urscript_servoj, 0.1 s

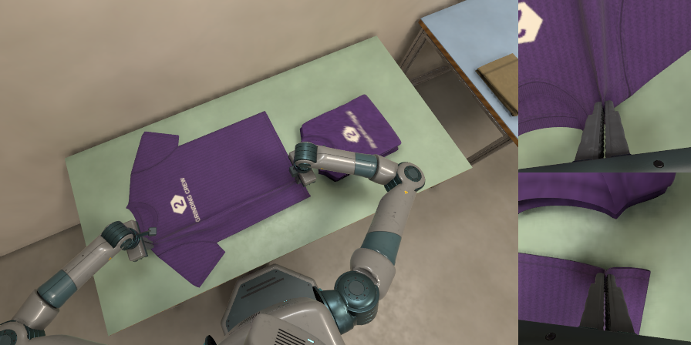R joints 62 56 -62 121 -101 102 -31, 505 -311 45, 0 0 -100, -100 -1 0, 4. L joints 100 59 -110 122 -92 77 -27, 499 317 46, 0 0 -100, -100 -1 0, 4. Torso joints 637. Base. Camera 199 -48 1234, 32 -10 -94, -40 -92 -3
servoj([1.0867, 0.9853, -1.0781, 2.1135, -1.7593, 1.7723, -0.5356]) # right
rq_move(248) # right
servoj([1.7392, 1.0369, -1.9278, 2.1313, -1.6141, 1.3400, -0.4798]) # left
rq_move(247) # left
set_torso([0.637])
set_base([0.000, 0.000, 0.0000])

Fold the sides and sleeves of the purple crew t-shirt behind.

servoj([1.1692, 0.9777, -1.0776, 2.0917, -1.6910, 1.8150, -0.5355]) # right
rq_move(254) # right
servoj([1.8075, 1.0292, -1.9107, 2.1092, -1.5381, 1.3908, -0.5074]) # left
rq_move(254) # left
set_torso([0.636])
set_base([0.000, 0.000, -0.0006])
